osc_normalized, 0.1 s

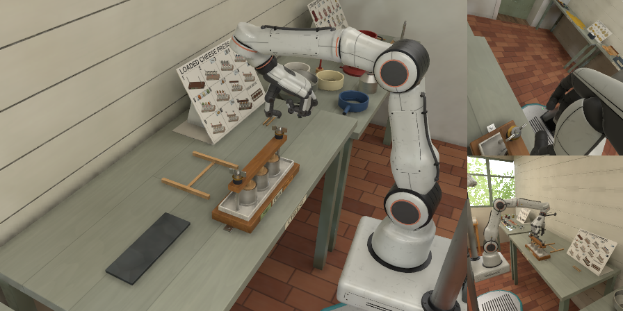R 455 -172 1061, 0 0 -100, -89 -46 0, 27, tips 24 32 155, 23 100 157, 9 61 105, -14 57 94, -30 56 84. Camera 95 1032 1772, 34 -75 -56, -91 -41 0

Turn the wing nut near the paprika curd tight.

[-0.056, 0.026, 0.057, 0.005, -0.001, 0.001, 0.60, 0.000, 0.000, 0.000, 0.000, 0.000, 0.000, 0.000, 0.000, 0.000, 0.000, 0.000, 0.000, 0.000, 0.000, 0.000]
